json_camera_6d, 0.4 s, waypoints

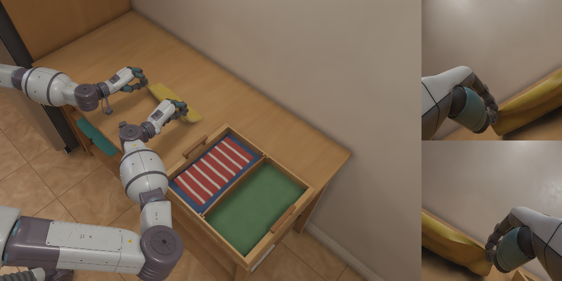R -124 -108 1361, 51 1 86, 50 -82 -28, 0, tips 24 55 151, 31 72 155, 6 67 152. L -295 -247 1464, 51 1 86, -49 82 28, 0, tips 22 -52 151, 29 -69 154, 6 -65 152. Base. Camera 1114, -1 -59 -81
{"right": {"position": [-0.124, -0.108, 1.361], "rotation": [-0.707, -0.569, 0.420, 0.495, -0.822, -0.280], "gripper": 0.000, "thumb": [0.024, 0.055, 0.151], "index": [0.031, 0.072, 0.155], "middle": [0.006, 0.067, 0.152]}, "left": {"position": [-0.295, -0.247, 1.464], "rotation": [0.708, 0.567, -0.421, -0.494, 0.824, 0.279], "gripper": 0.000, "thumb": [0.022, -0.052, 0.151], "index": [0.029, -0.069, 0.154], "middle": [0.006, -0.065, 0.152]}, "base": [0.000, 0.000, 0.000]}

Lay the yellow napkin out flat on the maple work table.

{"right": {"position": [-0.152, -0.070, 1.362], "rotation": [-0.707, -0.569, 0.420, 0.495, -0.822, -0.280], "gripper": 0.000, "thumb": [0.025, 0.076, 0.141], "index": [0.030, 0.053, 0.147], "middle": [0.006, 0.063, 0.150]}, "left": {"position": [-0.325, -0.210, 1.465], "rotation": [0.708, 0.567, -0.421, -0.494, 0.824, 0.279], "gripper": 0.000, "thumb": [0.024, -0.069, 0.144], "index": [0.030, -0.055, 0.149], "middle": [0.006, -0.062, 0.151]}, "base": [0.000, 0.000, 0.000]}
